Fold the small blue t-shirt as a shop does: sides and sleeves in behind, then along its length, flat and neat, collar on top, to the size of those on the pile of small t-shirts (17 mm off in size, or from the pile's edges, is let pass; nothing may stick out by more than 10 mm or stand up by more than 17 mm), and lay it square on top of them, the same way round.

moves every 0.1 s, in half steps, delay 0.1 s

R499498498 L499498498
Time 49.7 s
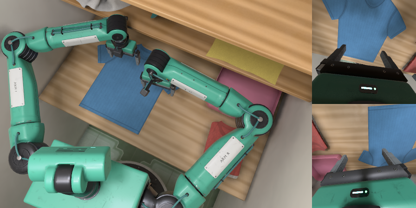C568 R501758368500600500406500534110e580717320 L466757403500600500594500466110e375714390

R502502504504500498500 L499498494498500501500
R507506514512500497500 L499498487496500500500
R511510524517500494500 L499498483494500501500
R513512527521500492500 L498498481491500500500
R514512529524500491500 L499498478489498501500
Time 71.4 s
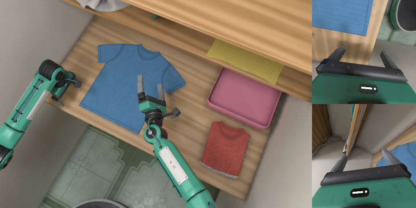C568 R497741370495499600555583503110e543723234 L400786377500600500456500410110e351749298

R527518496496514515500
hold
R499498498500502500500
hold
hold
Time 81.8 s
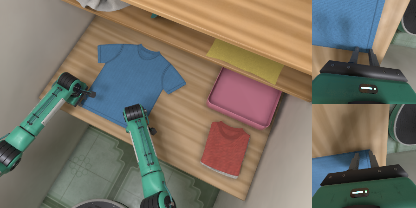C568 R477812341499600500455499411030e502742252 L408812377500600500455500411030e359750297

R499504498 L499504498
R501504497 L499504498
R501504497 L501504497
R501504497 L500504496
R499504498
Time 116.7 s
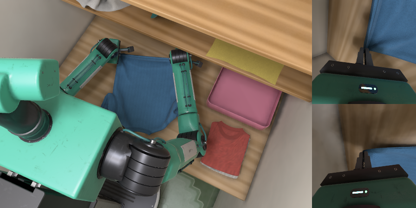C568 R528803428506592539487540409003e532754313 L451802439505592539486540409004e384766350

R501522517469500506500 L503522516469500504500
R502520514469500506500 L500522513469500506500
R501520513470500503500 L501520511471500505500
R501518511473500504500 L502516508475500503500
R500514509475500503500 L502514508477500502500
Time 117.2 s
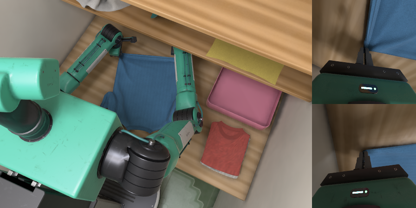C568 R528809432502599512486512402003e528745332 L452808443502599512485513402004e393760363

R501512506479502503500 L499512507479500503500
R502508504484502503500 L500510504484500503500
R500504500492500502500 L498504501490500502500
hold
hold
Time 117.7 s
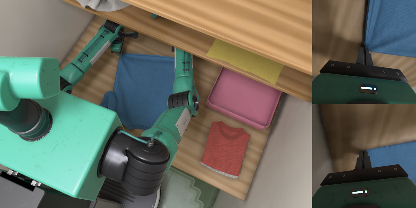C568 R528812434500600500485500401003e524739341 L452811445500600499485499401004e397757369

hold
hold
hold
hold
R502498499
hold
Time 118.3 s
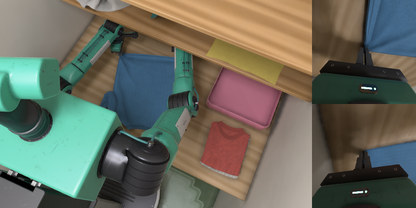C568 R528812433500600500485500401003e524739341 L451811445500600500485500401004e397757369

R499496498
hold
hold
hold
R499500498 L500500500
R500502500499500498510 L502502504502500499508
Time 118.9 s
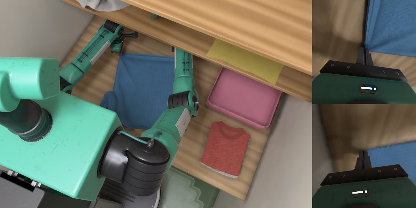C568 R528812434500600500485500401003e524738341 L451811445500600500485500401004e397757369

R500502504499500498509 L503504507
R500500509500500500515 L502504510500502500515
R503500512 L501500513
R503500512500500500520 L501500513500500500514
R501498511 L501498511
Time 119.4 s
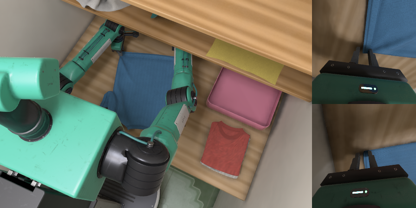C568 R529813436500600500485500401036e523736345 L452812448500600500485500401036e398755371

R499496507 L502498508
hold
hold
hold
hold
hold
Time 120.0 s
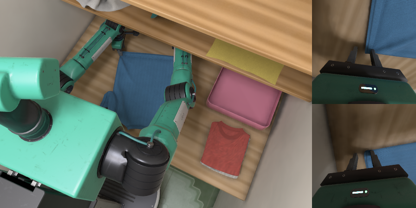C568 R529813438500600500485500401040e522733348 L453812449500600500485500401040e399754372

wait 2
R501496502506500499500 L498498501506500499500
R501496506513500499500 L501496506513500499500
R502496510514500498500 L501496511516500497500
R501494513517500499500 L501494515519500498500
R501488517519500498500 L502490519519500498500
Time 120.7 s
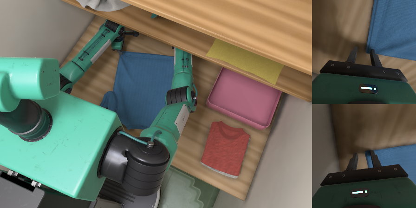C568 R530812441501599510485510402040e523737344 L453812452501599511485511402040e397756370

R501486517519500498500 L502486519518498496500
R503480516518500496500 L501480517518500496500
R501472513518500496500 L501474513519500498500
R499464507517500499500 L502464508517500499500
R499462503514500498500 L502462504513500499500
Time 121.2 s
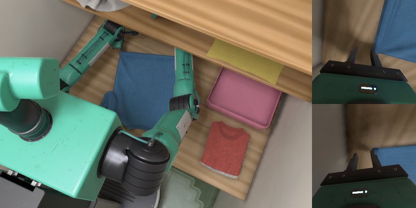C568 R530807445504596527486527405040e526741337 L453806457504596528486528405040e393758368

R500476500508500498500 L501474502508500498500
R499492498
hold
hold
hold
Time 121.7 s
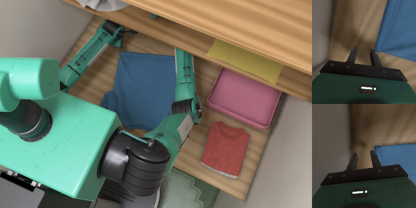C568 R530804446505595530486530406040e527742335 L454803457504595531486531406040e393758367

hold
R497494488502500499500 L499494487
R494490478 L498490477
R491488471 L498490468502500499500
R489490468503500501500 L499492465e499512474
R491498467 L499496465502500499500
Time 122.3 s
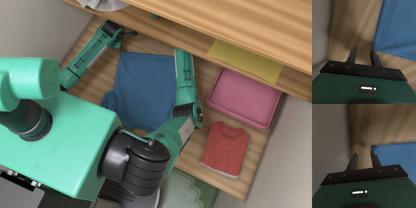C568 R529802441505595531486532406040e529746329 L453801452505595532486532406040e391761362

R493504470502498499500 L500502467
R491510476502498499500 L499510474502500499500
R492516479 L499518478
R495524485502500499500 L499524483502500499500
R496524491 L499526487
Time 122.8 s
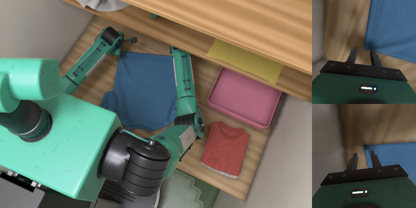C568 R527805434505594533486533407040e530750322 L453804445505594533486533407040e389763356

R497524493503500501500 L499524494
R498520496 L500520496
R501512497
L499502498
hold
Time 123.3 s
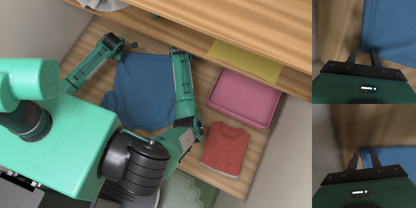C568 R527811433505594534486535407040e529751321 L454810444505594533486534407040e389764355

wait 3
R497498499
L500500500
hold
R499500498 L499500498
hold
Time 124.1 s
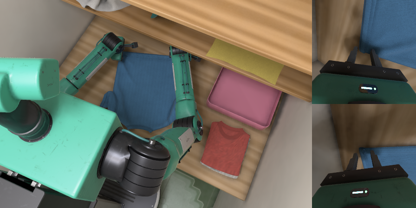C568 R527811434505594534486535407040e529751321 L454810444505594533486534407040e389764355

hold
R500500500 L498500501
hold
hold
hold
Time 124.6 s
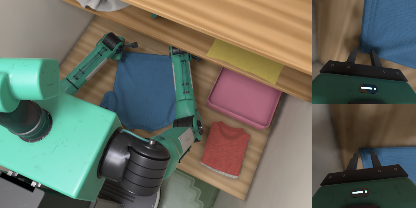C568 R527811434505594534486535407040e529751322 L453810444505594533486534407040e389764356

hold
R499500498 L499500498
L499502498
R500500500 L500502500
R500500500
R499500498 L500500500
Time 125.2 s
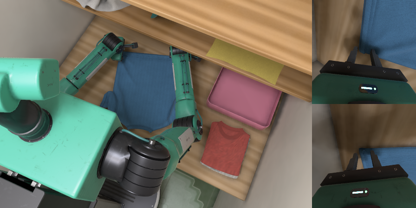C568 R527812434505594534486535407040e529751322 L454811444505594533486534407040e389764356

R499500498 L499502498
R499502498 L499502498
L500502500
R500500500
hold
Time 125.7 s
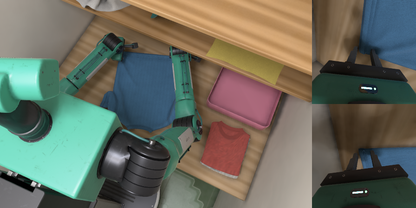C568 R527812434505594534486535407040e528751322 L454811445505594533486534407040e389763356

R498502501
hold
hold
L500502500
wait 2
R503498496 L496498500503498501500
R505496497499500498500 L492496502
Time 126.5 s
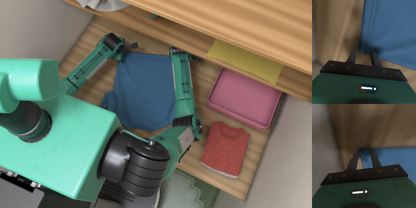C568 R527813434505594534486535407040e528751323 L454811445505594533486533407040e389763356

R509496500 L491496504
R510496506 L491498509
R508498512 L493498514
R504498518 L498498519
R503498521 L501498522
